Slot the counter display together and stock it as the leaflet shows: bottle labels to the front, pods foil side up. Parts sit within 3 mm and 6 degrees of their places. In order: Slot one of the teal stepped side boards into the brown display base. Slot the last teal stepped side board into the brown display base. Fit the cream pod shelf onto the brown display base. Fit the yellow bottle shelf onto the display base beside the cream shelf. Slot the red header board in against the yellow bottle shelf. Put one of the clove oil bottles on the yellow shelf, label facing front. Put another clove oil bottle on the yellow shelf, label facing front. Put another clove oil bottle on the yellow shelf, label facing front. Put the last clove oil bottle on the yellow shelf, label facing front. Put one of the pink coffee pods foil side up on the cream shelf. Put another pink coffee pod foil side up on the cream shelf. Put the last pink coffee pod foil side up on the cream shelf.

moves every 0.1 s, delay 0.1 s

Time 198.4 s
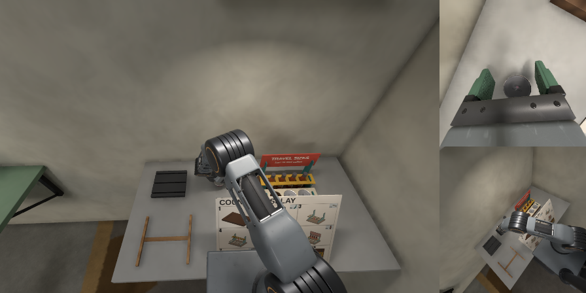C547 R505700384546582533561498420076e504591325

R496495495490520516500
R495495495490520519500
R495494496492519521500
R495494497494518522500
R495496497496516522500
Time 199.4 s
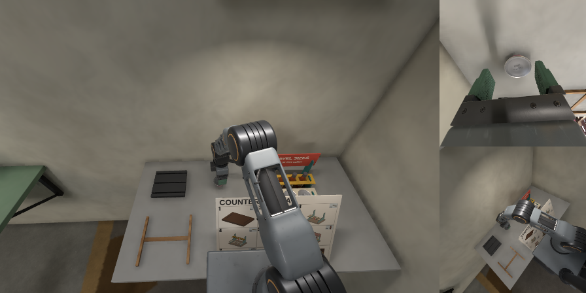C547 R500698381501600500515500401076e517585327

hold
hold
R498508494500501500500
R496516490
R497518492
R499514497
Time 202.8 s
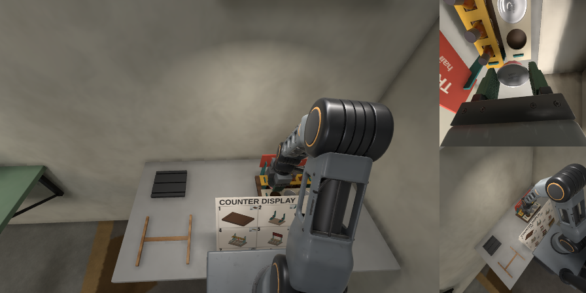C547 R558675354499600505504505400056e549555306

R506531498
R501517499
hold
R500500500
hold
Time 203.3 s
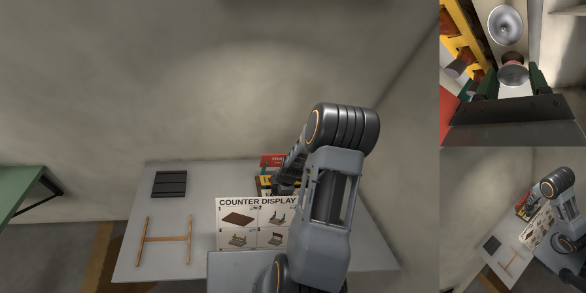C547 R562688352499600504503504400056e553563313

hold
hold
R501510501500499500500
R501519503
R501521502
R500517501
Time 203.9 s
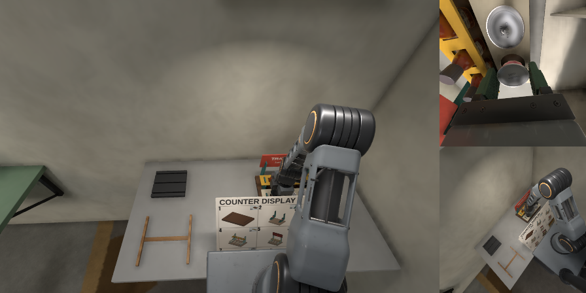C547 R562691353499600504504504400056e554566316

R500510500
R500503500
hold
hold
hold
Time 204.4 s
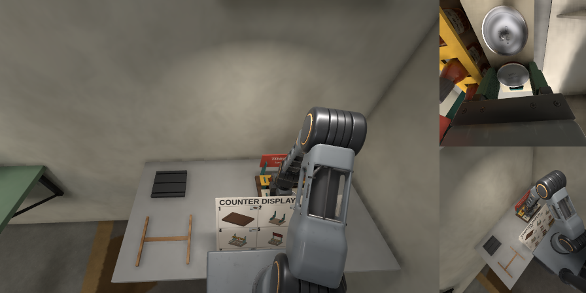C547 R562697353499600504504504400056e555569319

R500500499500499500504
hold
hold
hold
hold
hold
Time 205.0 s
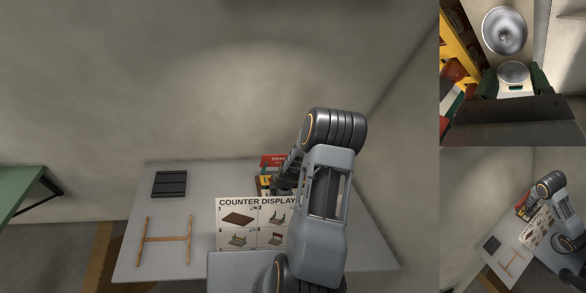C547 R562697353499600504505504400060e555569319

R500490500
R501479500
R503467500
R506459501500500500534
R513455501
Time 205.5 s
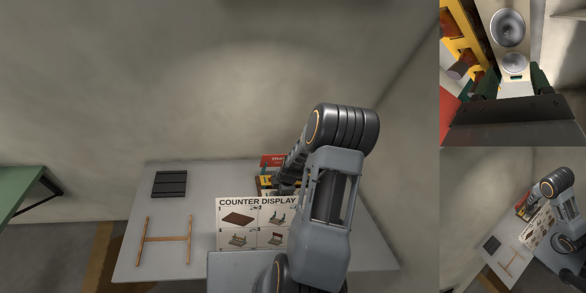C547 R563686353499600505505505400060e554563314

R520455500
R525456501
R527457502
R527458501
R527459501
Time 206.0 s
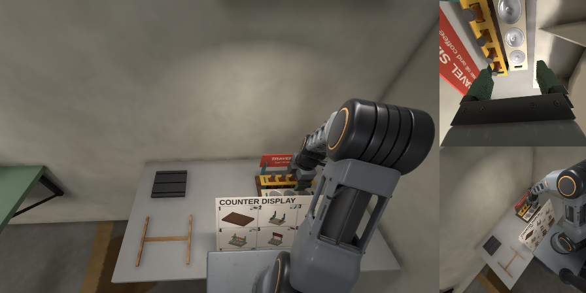C547 R575661353499600505505505400086e554551298

R528459501
R527461502
R523466501
R517474501
R509486501
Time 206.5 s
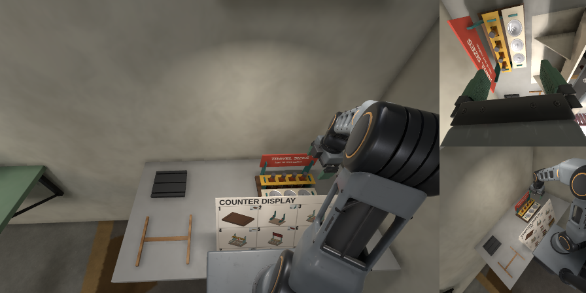C547 R588641353499600504505505400094e555547289

hold
hold
hold
hold
R500500500
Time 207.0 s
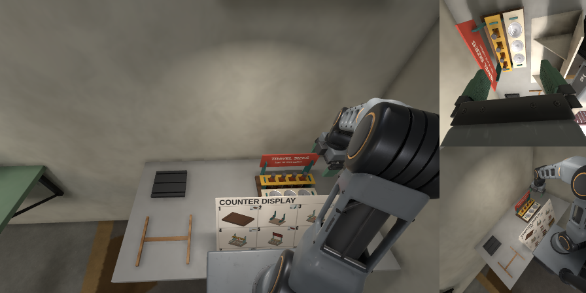C547 R590639354499600504504504400094e555547288

hold
hold
hold
hold
hold
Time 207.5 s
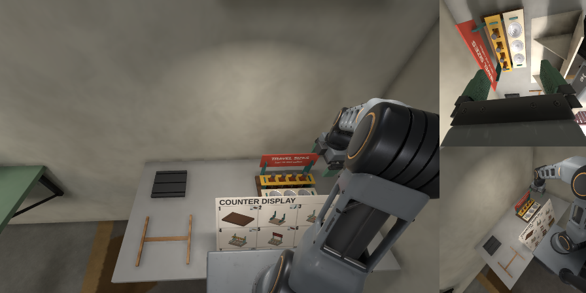C547 R590639354499600504504504400094e555547288

done
